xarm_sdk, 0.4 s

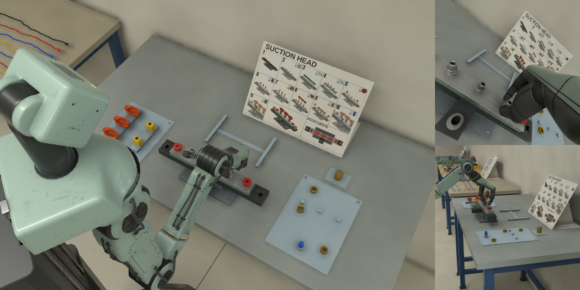R 452 221 121, 0 0 -100, 86 51 0, 6, tips 20 37 149, 21 70 150, 8 54 76, -13 52 68. Base. Camera 104 -464 1326, 24 54 -81, 89 -45 -4
arm.set_servo_cartesian([451.7, 221.2, 121.1, -180.0, 0.1, 121.0])
arm.set_gripper_position(43)
arm.move_thumb(19.6, 37.4, 148.7)
arm.move_index(21.5, 70.3, 150.4)
arm.move_middle(8.3, 54.5, 76.0)
arm.move_ring(-13.4, 51.5, 67.8)
base.move(0.0, 0.0, 0.0)

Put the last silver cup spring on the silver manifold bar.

arm.set_servo_cartesian([451.7, 221.3, 122.1, -180.0, 0.1, 121.0])
arm.set_gripper_position(52)
arm.move_thumb(19.6, 36.3, 148.8)
arm.move_index(21.4, 71.5, 150.5)
arm.move_middle(8.2, 54.5, 75.8)
arm.move_ring(-13.4, 50.7, 68.3)
